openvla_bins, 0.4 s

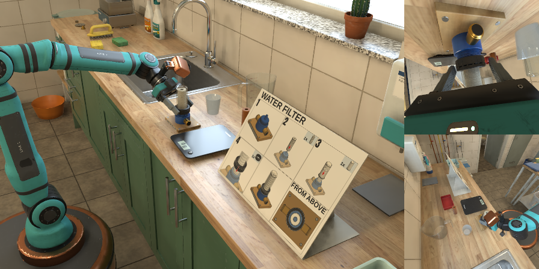R -73 -104 1577, 66 74 -13, 59 -40 70, 76. Base. Camera 771, 0 -87 -50

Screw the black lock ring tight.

128 128 129 129 80 101 176 128 128 128
